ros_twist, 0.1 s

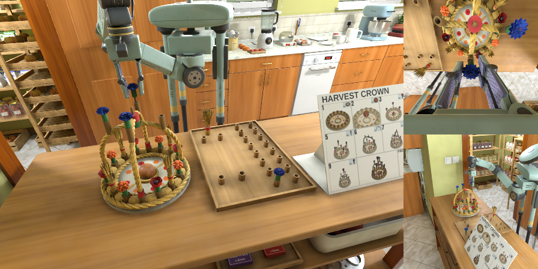R 674 -100 291, 0 -1 -100, 34 -94 0, 31. Base. Camera 1268 187 522, -83 -12 -54, -12 99 -4

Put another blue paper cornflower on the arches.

twist: {linear: {x: 0.000, y: 0.003, z: -0.044}, angular: {x: 0.00, y: 0.00, z: 0.00}}
gripper: {position: 0.027}
cmd_vel: {linear: {x: 0.000, y: 0.000}, angular: {z: 0.00}}
